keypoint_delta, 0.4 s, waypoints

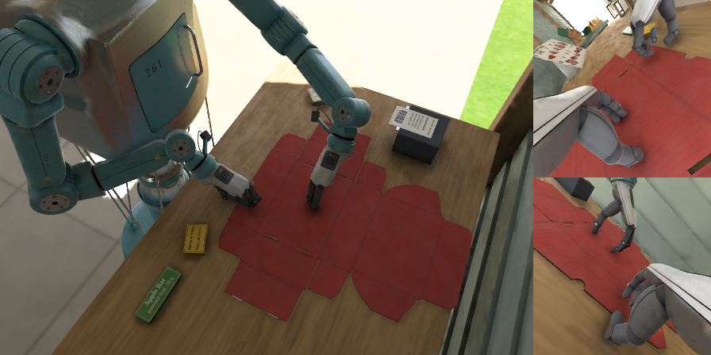R -65 901 562, 17 98 -9, 88 -19 -44, 17, tips 17 25 107, 17 70 107, 6 44 74. L 130 891 592, 0 100 0, 44 0 90, 59, tips 15 -10 124, 21 -84 126, 4 -84 125. Base. Camera 1689, 0 81 58, 100 0 0

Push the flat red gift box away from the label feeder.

R498503501508499497500500501i500500501m500500501 L499503501503500504499500496t500500500m500500500 B500500500
